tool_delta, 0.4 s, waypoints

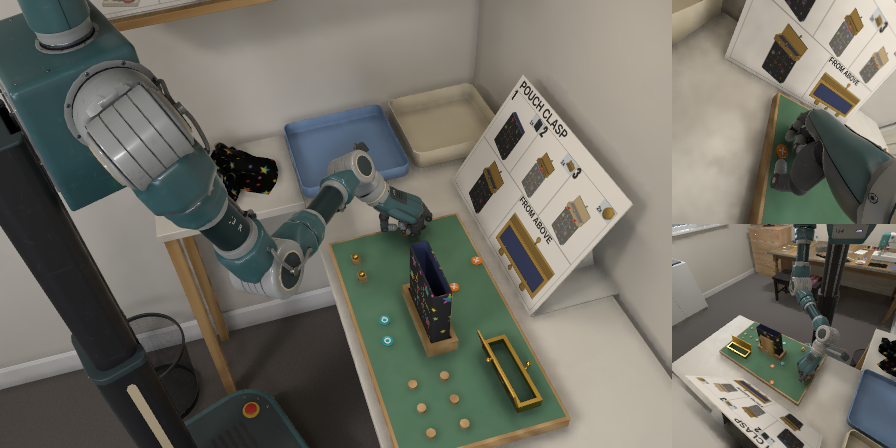R 61 1033 967, 0 100 0, 100 0 -2, 18, tips 16 23 107, 17 70 108, 6 43 74, -10 40 67, -22 39 60. Base. Camera 1066, -6 72 69, 100 9 0

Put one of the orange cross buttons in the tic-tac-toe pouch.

R499500509500500500501t500500500i500500500m500501500r500500500l500500500 B500500500
